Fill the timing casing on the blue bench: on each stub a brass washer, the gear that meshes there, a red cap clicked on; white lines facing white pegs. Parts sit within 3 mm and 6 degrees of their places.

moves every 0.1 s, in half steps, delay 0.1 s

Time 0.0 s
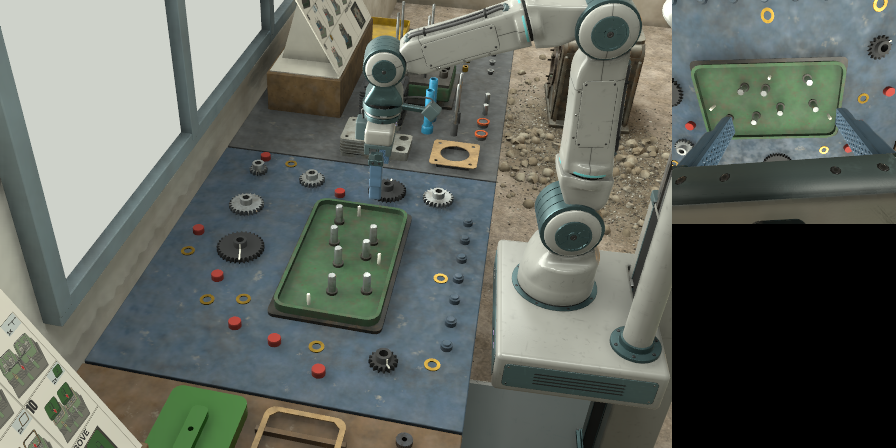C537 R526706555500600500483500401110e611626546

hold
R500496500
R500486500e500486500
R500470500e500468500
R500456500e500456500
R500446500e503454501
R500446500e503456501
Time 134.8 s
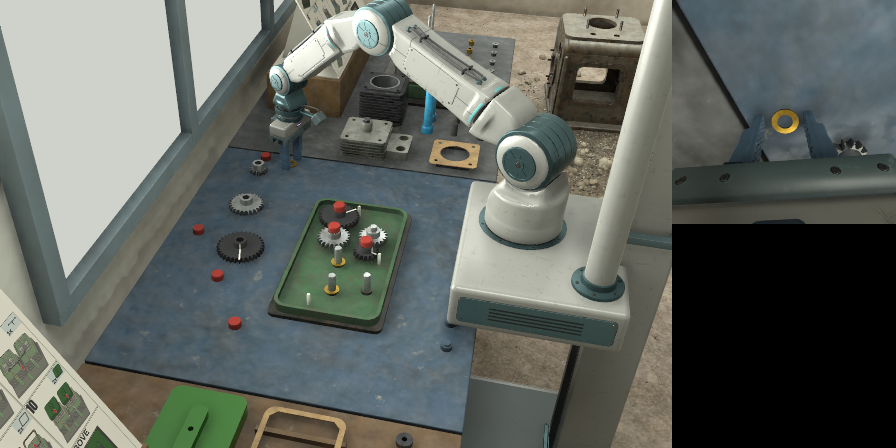C537 R480767663500600500450500414041e528655612

hold
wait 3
R498498501
hold
hold
hold
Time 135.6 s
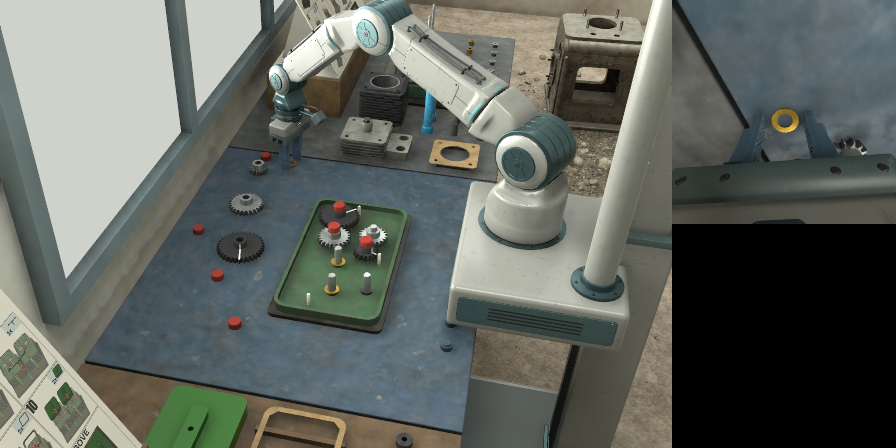C537 R480766663500600500450500414041e529655612

R500500500500500500482
hold
hold
hold
R501490497
R501474494501500502495
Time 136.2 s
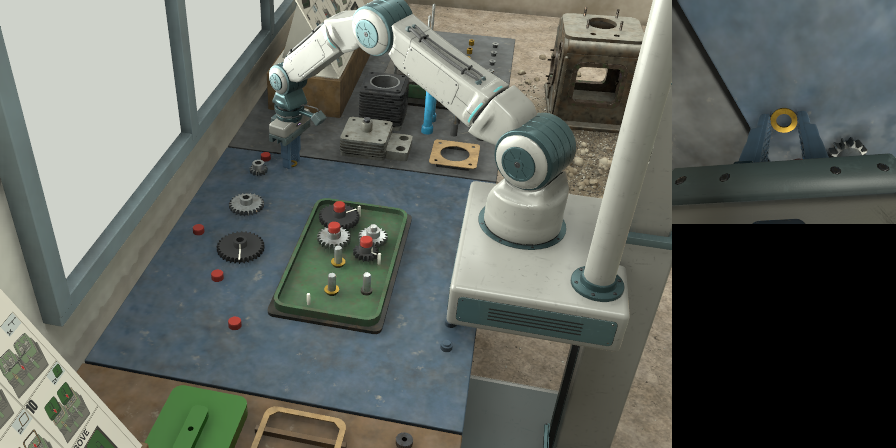C537 R480766663500600500450500414028e529655612

R506458480
R517450454
R525452430
R532458412
R536468402
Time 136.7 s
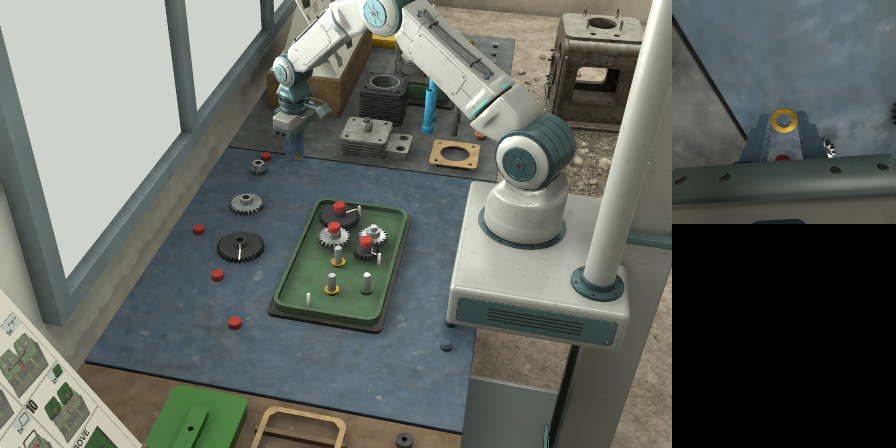C537 R484755651499600501450500414028e532638603

R536472398
R536476398
R537480397
R537484397
R537486397
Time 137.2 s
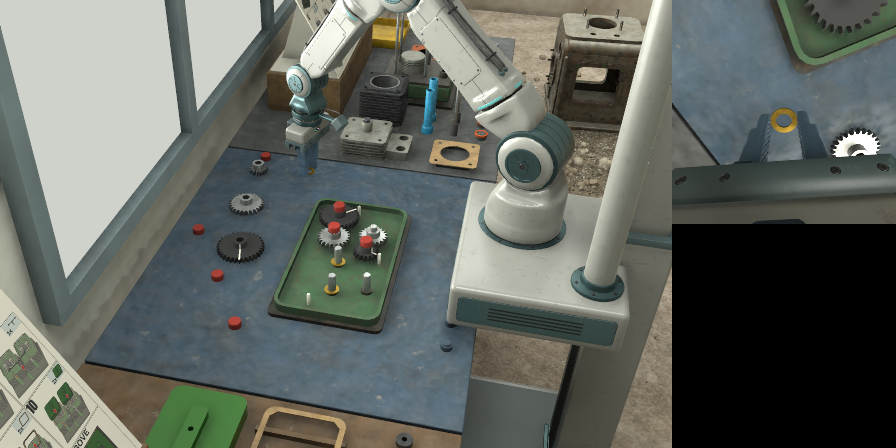C537 R493749625499600501450500414028e537623589

R537486397
R537488397
R537490397
R537492397
R536492395
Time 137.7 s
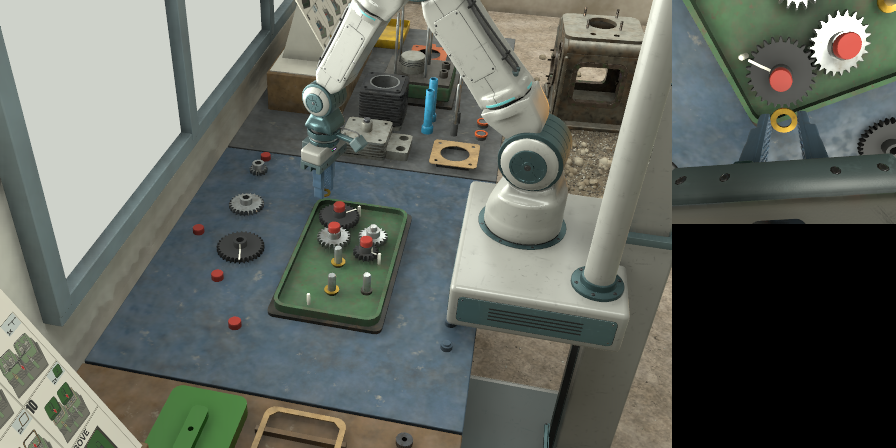C537 R502747598499600501450500414028e542613574

R536492395
R536494395
R537498397
R537500397
R537500397
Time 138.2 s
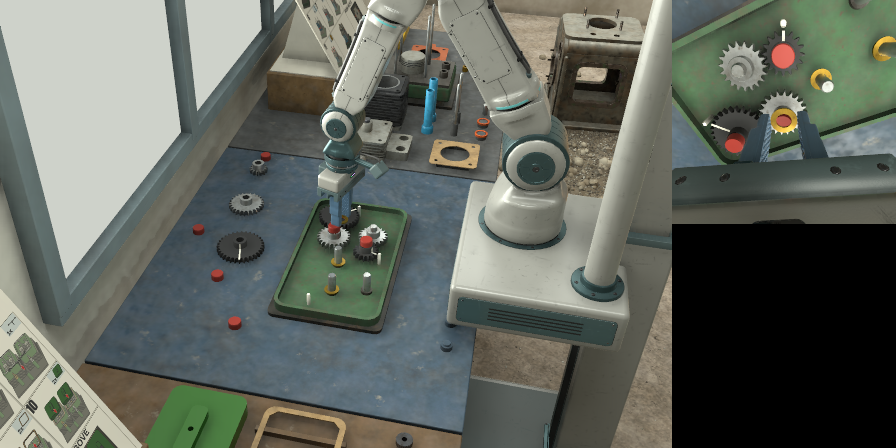C537 R510745572499600501450500414028e547607560

R537502397
R537506397
R532510403
R525512414
R519516436
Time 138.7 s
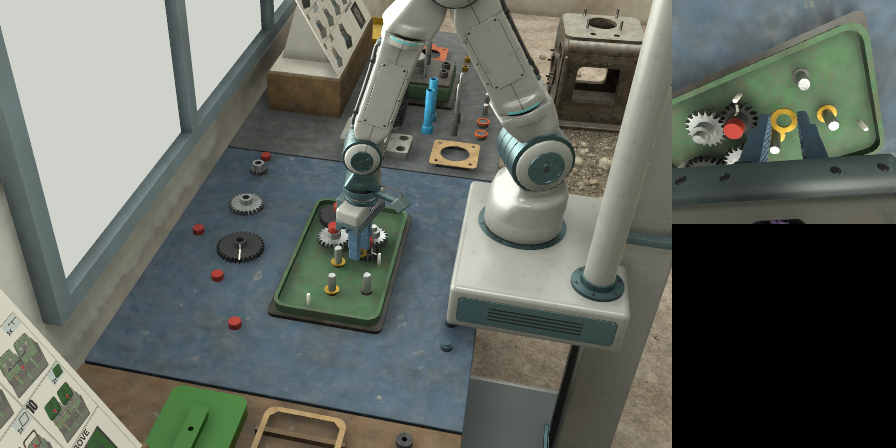C537 R518747547499600501450500414028e550606545

R516518462
R513514483
hold
R502502499
hold
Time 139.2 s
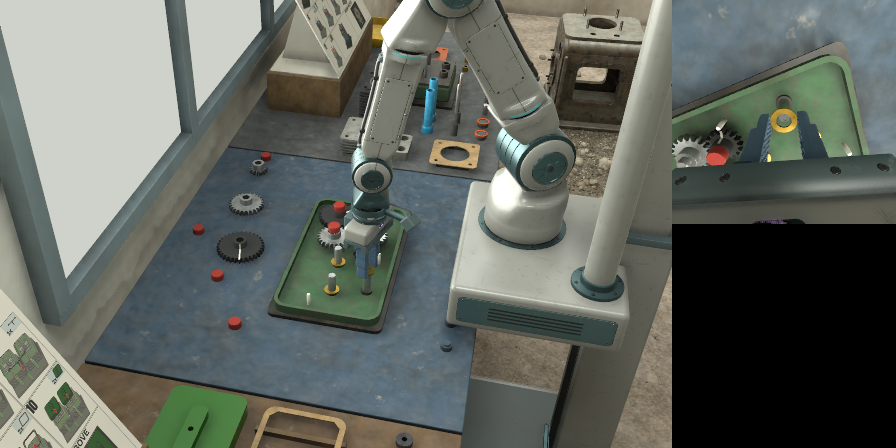C537 R521750541499600500450500414028e548607542

hold
hold
R500502500
R500506500
R500508500
R500510500
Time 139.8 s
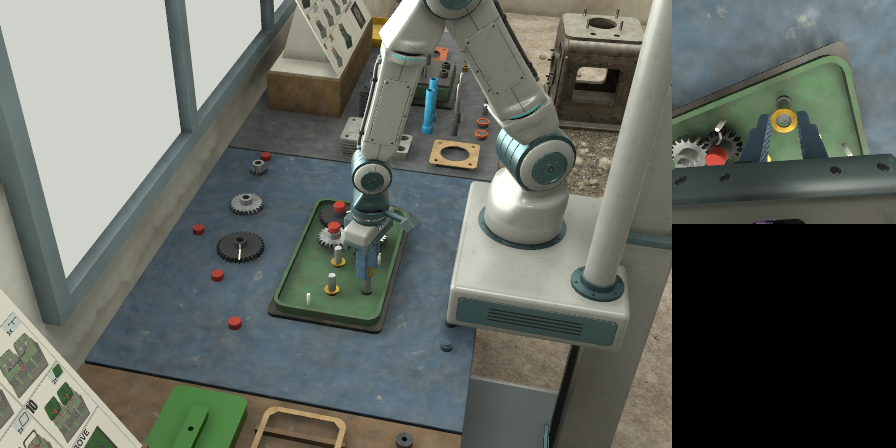C537 R521751541499600500450500414028e547608542

R500512500
R500514500
R500512500
R500512500
R500512500
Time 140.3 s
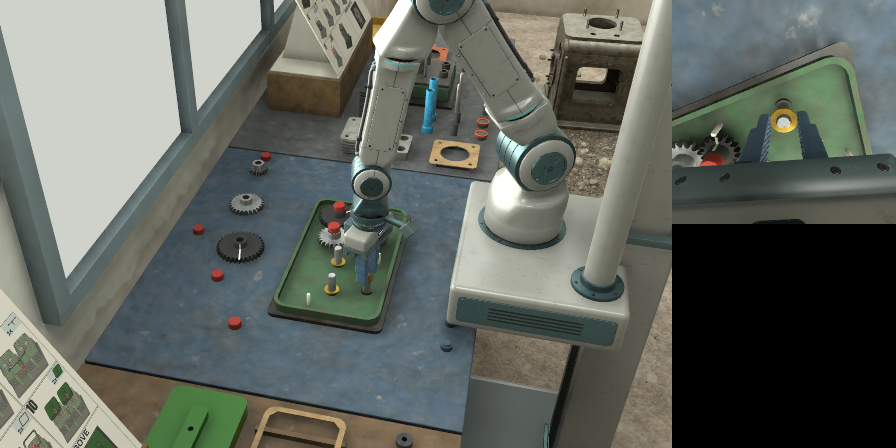C537 R521754541499600500450500414028e543610542

R500512500
R500510500
R500512500
R500512500
R500512500
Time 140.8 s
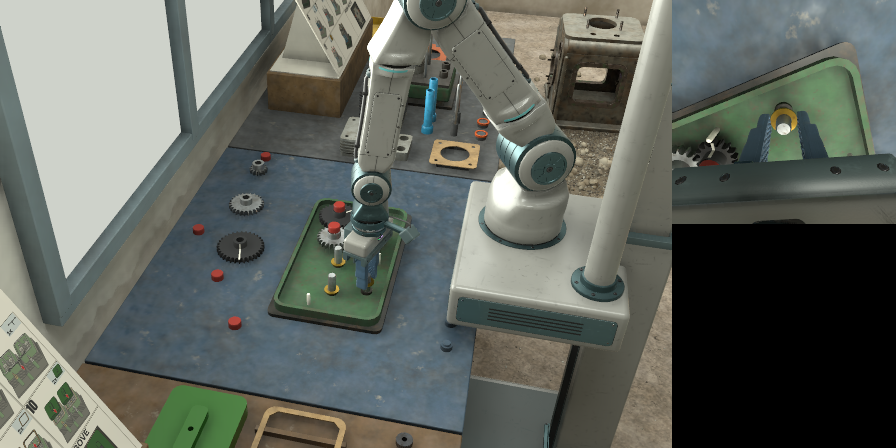C537 R521757541499600500450500414028e540612542

R500512500
R500512500
R500512500
R500512500
R500512500
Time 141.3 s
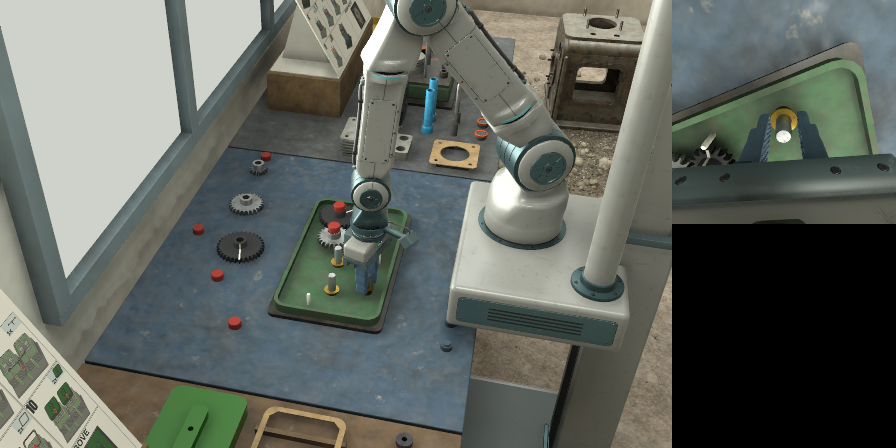C537 R521760541499600500450500414028e537615542

hold
hold
hold
R500500500500500500515
R500500500500500500513
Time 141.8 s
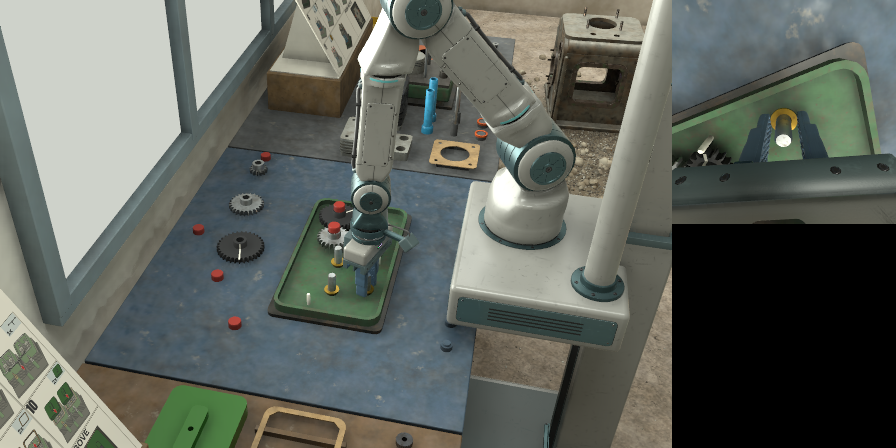C537 R521761541499600500450500414043e536615542

hold
hold
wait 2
R501482502
R500460500499500498500
R496434500
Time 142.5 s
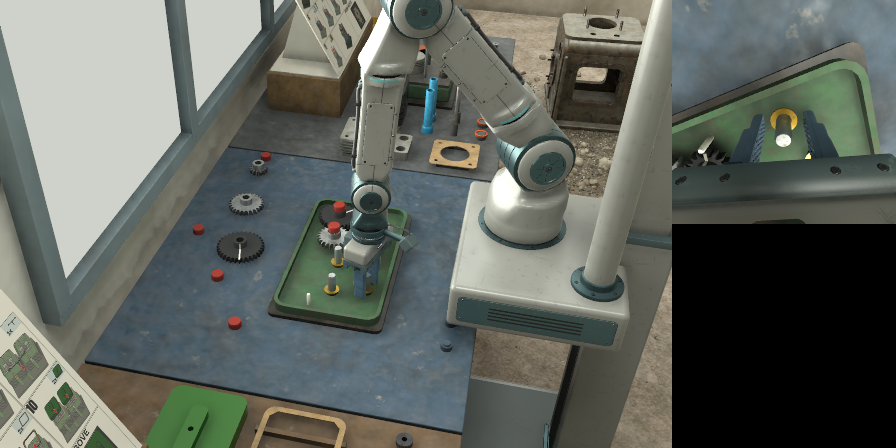C537 R521759541499600500450500414041e539613542

R487418506
R465418519
R442430536
R418458550500498500500
R406482553
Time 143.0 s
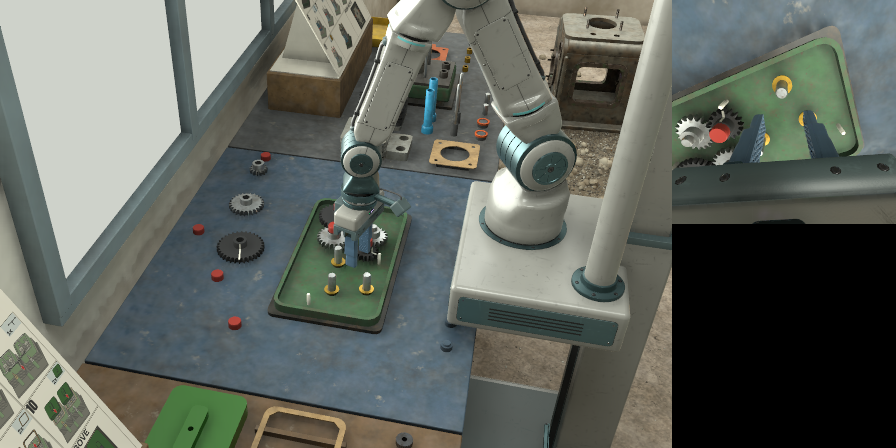C537 R512741546500600500450500414041e553604546

R401504557502496499500
R400516555
R403524556500498500500
R404528554501498502500
R404532554501496502500
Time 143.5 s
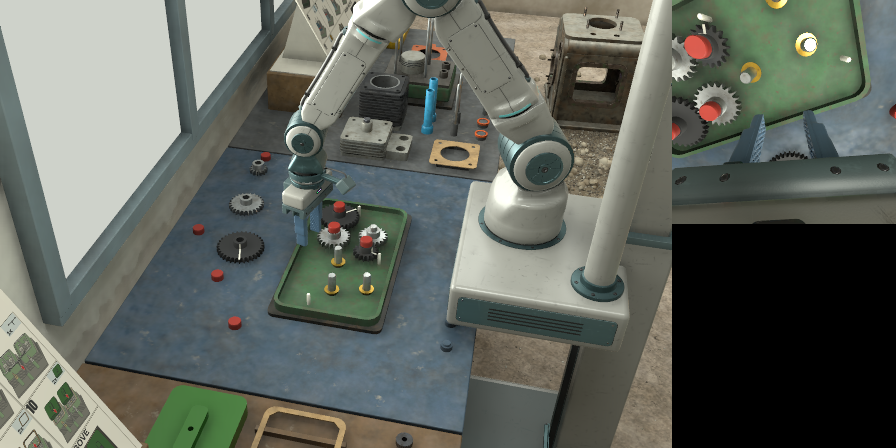C537 R488743561501600500452500412041e537614552

R405536552
R407540551498498501500
R411540550498498501500
R420538545501496502500
R433536537
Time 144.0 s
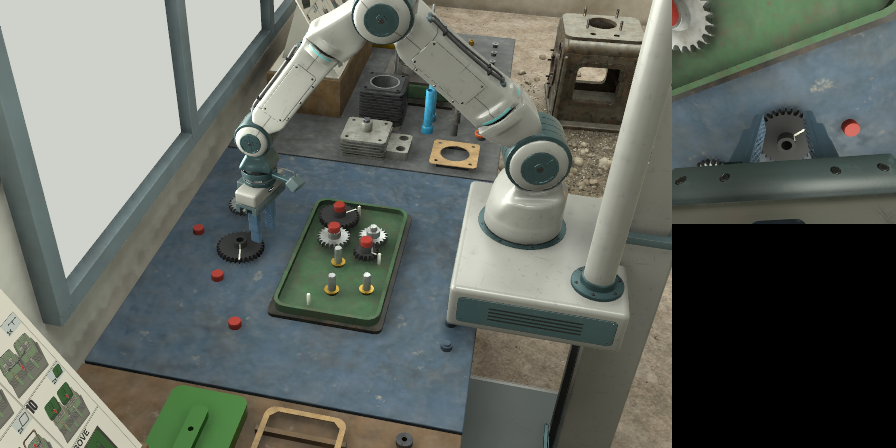C537 R465753574501600500454500411041e521630560

R453530527501498502500
R471522518
R485510509
hold
hold
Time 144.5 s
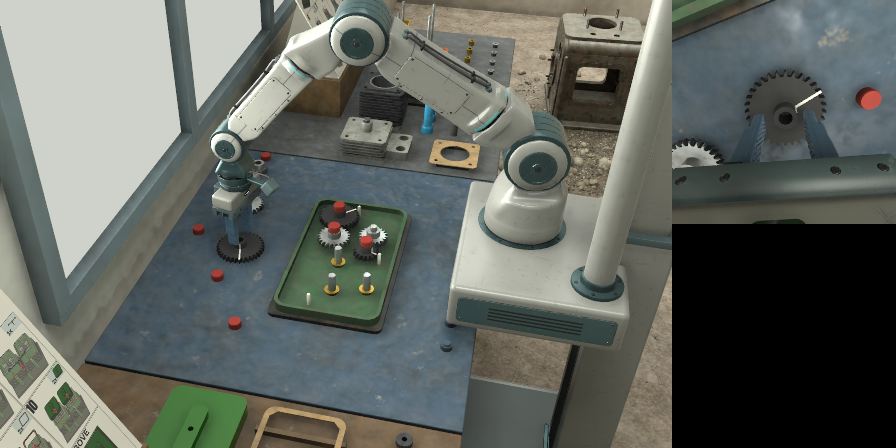C537 R456758579500600500455500410041e516637563

hold
R500502500
R500506500
R500510500
R500512500
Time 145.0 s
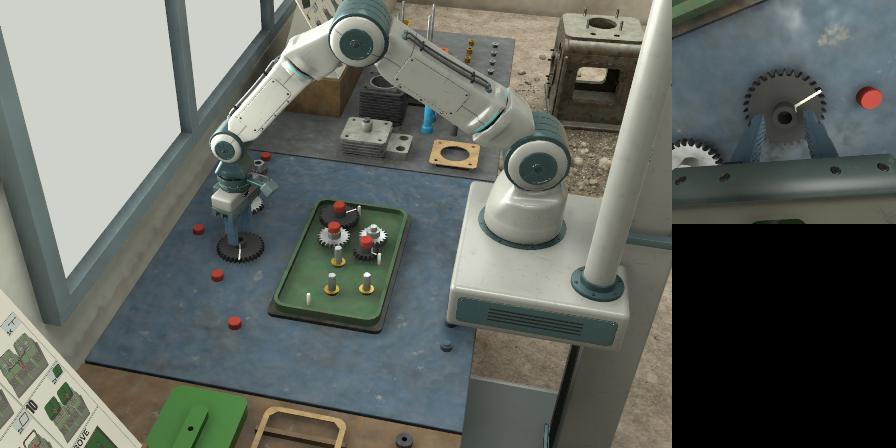C537 R456759579500600501455500410041e516637563

R500512500
R500512500
R500512500
R502512499
R502508499
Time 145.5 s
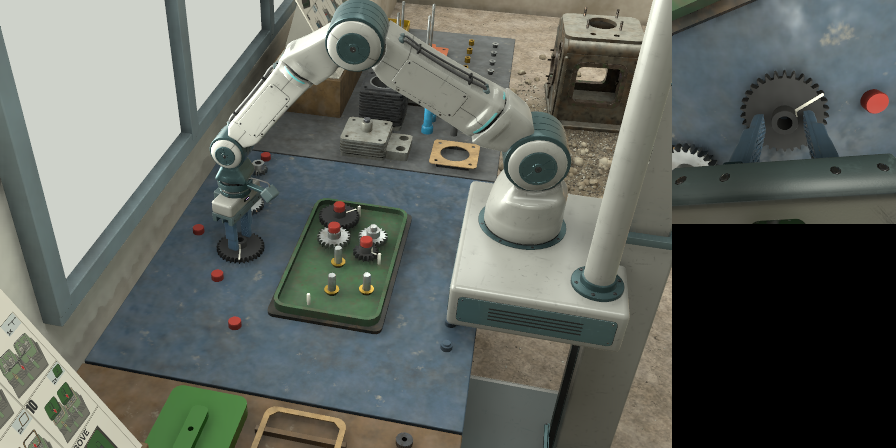C537 R456762579500600501455500410041e514639563

hold
hold
R500500500500500500460
hold
hold
hold
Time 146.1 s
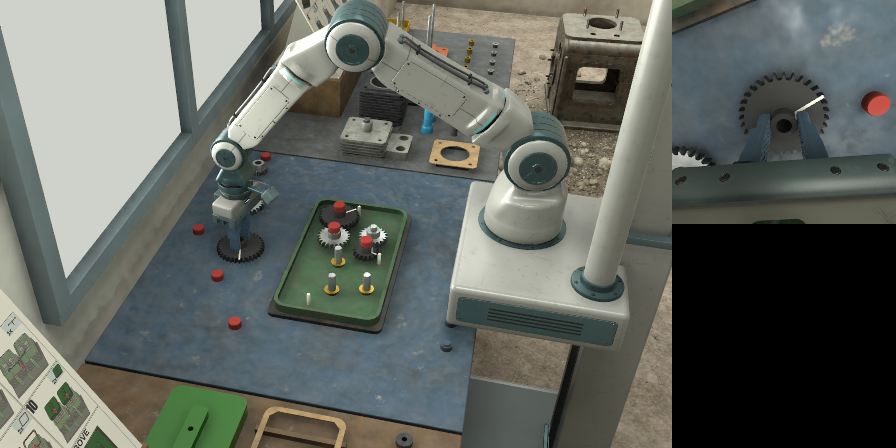C537 R456763579500600501455500410029e514640563

hold
R502488499
R507472496
R523456484500506500500
R543444466498516501500
R564448451500530500500
